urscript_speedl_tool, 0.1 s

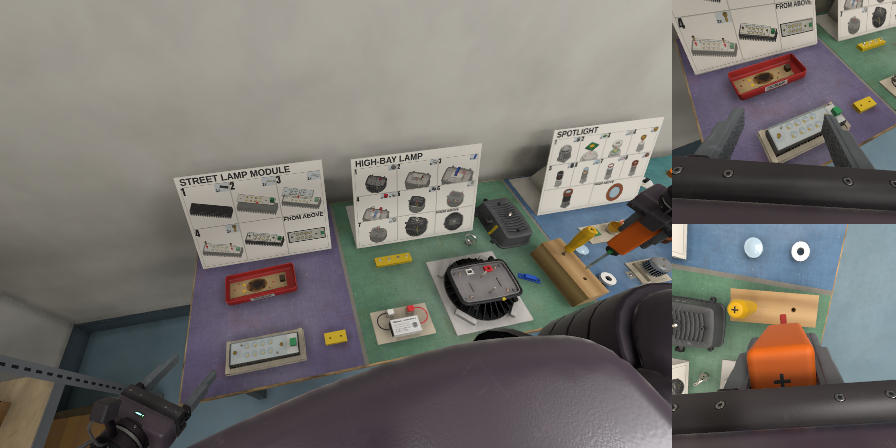R 691 534 369, 20 97 10, 42 0 -91, 42. L -282 607 101, 29 50 81, 94 0 -33, 77. Base. Head -22 53. Camera 818, 0 80 60, 100 0 0

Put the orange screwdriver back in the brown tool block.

speedl(in_tool([0.052, 0.038, 0.109, -0.11, 0.00, 0.46]), a=5) # right
rq_move(182) # right
speedl(in_tool([0.000, 0.000, 0.000, 0.00, 0.00, 0.00]), a=5) # left
rq_move(76) # left
set_base([0.000, 0.000, 0.00])
set_head([0.00, 0.00])
